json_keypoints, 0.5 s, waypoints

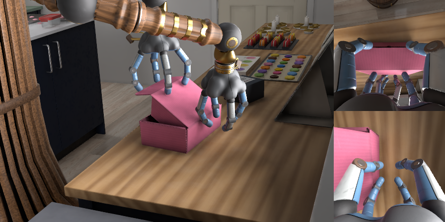R 789 -1 872, -13 22 -97, 62 -75 -25, 54, tips 0 -37 179, 37 0 178, 0 36 178, -37 0 179. L 586 17 971, 4 0 -100, -61 79 -3, 128, tips 0 74 179, 74 0 179, 0 -74 179, -74 0 179. Base. Camera 1202 -1338 1411, -38 86 -34, 92 39 -5
{"right": {"points": [805.4, -26.9, 988.3, 766.7, 26.4, 881.5, 812.1, -28.4, 863.0], "thumb": [0.0, -36.9, 179.0], "index": [36.6, 0.2, 178.5], "middle": [-0.2, 36.2, 178.5], "ring": [-37.0, 0.1, 179.1]}, "left": {"points": [581.0, 17.9, 1090.8, 541.1, 76.3, 968.8, 631.0, -41.6, 973.1], "thumb": [0.0, 74.1, 179.0], "index": [74.2, 0.3, 178.7], "middle": [-0.1, -73.8, 179.2], "ring": [-74.0, -0.3, 179.2]}, "base": [0.0, 0.0, 0.000]}

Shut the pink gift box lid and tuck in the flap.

{"right": {"points": [805.5, -27.8, 987.4, 766.6, 25.7, 880.7, 812.1, -29.5, 862.1], "thumb": [0.0, -36.2, 178.6], "index": [36.9, 0.2, 178.6], "middle": [-0.2, 36.6, 178.6], "ring": [-37.2, 0.2, 179.1]}, "left": {"points": [572.1, 21.0, 1083.8, 543.9, 76.8, 957.6, 631.9, -40.6, 972.2], "thumb": [0.0, 74.2, 178.3], "index": [74.0, 0.4, 179.0], "middle": [0.3, -73.7, 179.4], "ring": [-73.7, -0.2, 179.2]}, "base": [0.8, 0.0, 0.000]}
